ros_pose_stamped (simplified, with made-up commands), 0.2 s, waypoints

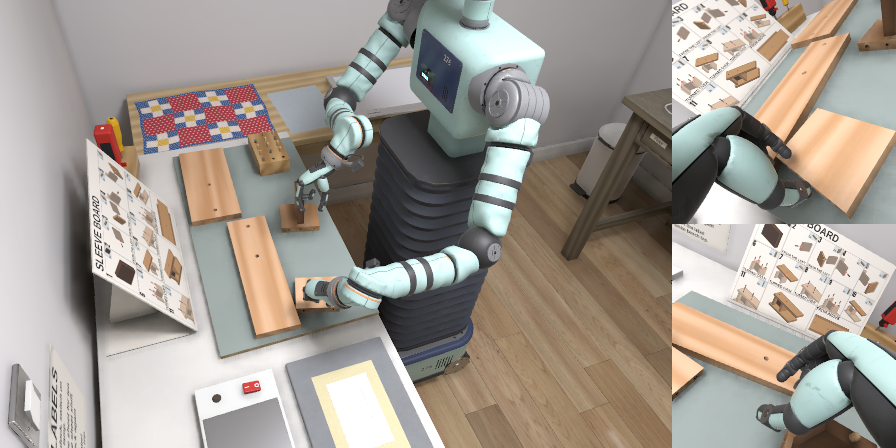R 432 121 1013, 9 32 -94, 97 -25 1, 17, tips 12 19 104, 13 60 105, 5 36 62. L 481 319 920, -13 -25 -96, -79 61 -5, 17, tips 13 -18 105, 13 -60 106, 5 -37 62. Base. Camera 746 980 1867, -29 -65 -70, -93 36 5
right_pose: {position: {x: 0.4323, y: 0.1207, z: 1.0134}, orientation: {x: -0.779, y: -0.603, z: -0.137, w: 0.101}}
right_gripper: {position: 0.0171}
right_thumb: {thumb_x: 0.0125, thumb_y: 0.0187, thumb_z: 0.1043}
right_index: {index_x: 0.0129, index_y: 0.0603, index_z: 0.1052}
right_middle: {middle_x: 0.0051, middle_y: 0.0363, middle_z: 0.0624}
left_pose: {position: {x: 0.4815, y: 0.3190, z: 0.9204}, orientation: {x: 0.434, y: -0.889, z: 0.085, w: 0.114}}
left_gripper: {position: 0.0173}
left_thumb: {thumb_x: 0.0127, thumb_y: -0.0184, thumb_z: 0.1046}
left_index: {index_x: 0.0126, index_y: -0.0601, index_z: 0.1056}
left_middle: {middle_x: 0.0050, middle_y: -0.0366, middle_z: 0.0623}
base: {forward: 0.0000, left: 0.0000, turn_left: 0.000}

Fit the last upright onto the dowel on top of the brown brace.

right_pose: {position: {x: 0.4365, y: 0.1478, z: 0.9862}, orientation: {x: -0.782, y: -0.598, z: -0.141, w: 0.104}}
right_thumb: {thumb_x: 0.0125, thumb_y: 0.0186, thumb_z: 0.1043}
right_index: {index_x: 0.0126, index_y: 0.0605, index_z: 0.1050}
right_middle: {middle_x: 0.0050, middle_y: 0.0371, middle_z: 0.0622}
left_pose: {position: {x: 0.4834, y: 0.3233, z: 0.9196}, orientation: {x: 0.488, y: -0.859, z: 0.094, w: 0.124}}
left_gripper: {position: 0.0180}
left_thumb: {thumb_x: 0.0129, thumb_y: -0.0180, thumb_z: 0.1050}
left_index: {index_x: 0.0132, index_y: -0.0607, index_z: 0.1058}
left_middle: {middle_x: 0.0049, middle_y: -0.0365, middle_z: 0.0623}
base: {forward: 0.0001, left: 0.0000, turn_left: 0.000}
